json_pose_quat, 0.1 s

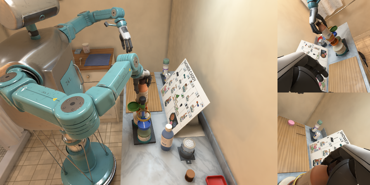R 481 -66 284, -2 0 -100, 67 74 -1, 49, tips 15 14 124, 21 78 126, 4 78 125. L 402 299 321, 0 0 -100, -50 87 1, 37, tips 15 -21 125, 21 -73 126, 4 -73 126. Base. Camera 448 -692 787, 2 76 -65, 100 -5 -3
{"right": {"position": [0.481, -0.066, 0.284], "rotation": [0.009, -0.358, -0.934, 0.003], "gripper": 0.049, "thumb": [0.015, 0.014, 0.124], "index": [0.021, 0.078, 0.126], "middle": [0.004, 0.078, 0.125]}, "left": {"position": [0.402, 0.299, 0.321], "rotation": [0.001, 0.258, -0.966, -0.003], "gripper": 0.037, "thumb": [0.015, -0.021, 0.125], "index": [0.021, -0.073, 0.126], "middle": [0.004, -0.073, 0.126]}, "base": [0.000, 0.000, 0.000]}

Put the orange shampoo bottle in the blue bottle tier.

{"right": {"position": [0.481, -0.066, 0.279], "gripper": 0.034, "thumb": [0.015, 0.031, 0.122], "index": [0.020, 0.068, 0.124], "middle": [0.004, 0.071, 0.124]}, "left": {"thumb": [0.015, -0.020, 0.125]}}
